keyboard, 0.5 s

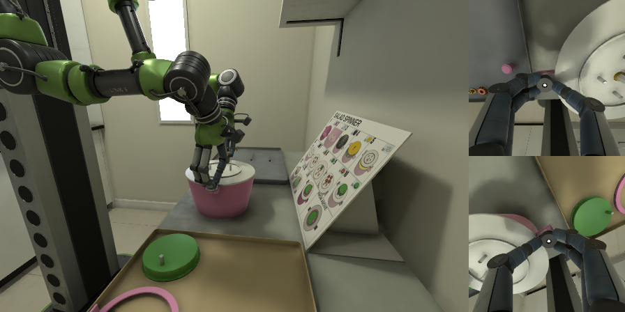R -54 204 473, -3 100 -5, -54 -6 -84, 15, tips 0 -15 143, 12 17 145, -12 17 145. L -29 205 698, 1 100 5, -32 5 -95, 15, tips 0 16 144, 12 -17 146, -12 -15 146. Base. Camera 336, 0 29 96, 100 1 0

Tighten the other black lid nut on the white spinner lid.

R> e15 x15 L> w1 e17 x14 index 0 1 -1 middle 0 -2 2
